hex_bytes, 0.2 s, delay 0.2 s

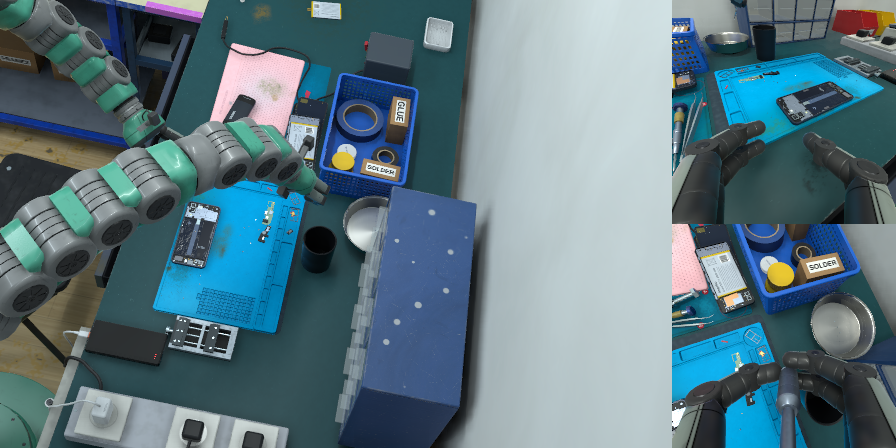R 117 1395 955, 33 89 30, 87 -16 -47, 2, tips 0 -10 130, 12 7 130, -12 11 131. L -158 1479 1041, 66 51 -55, -64 0 -77, 40, tips 0 29 145, 12 -28 146, -12 -28 147. Camera 1531, 11 84 53, 99 -13 0

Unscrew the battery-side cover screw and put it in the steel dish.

8AB8D38ED757916BB1FFB8008008008008008008008008007FF8007FF800800800AED800800800800800800800800800
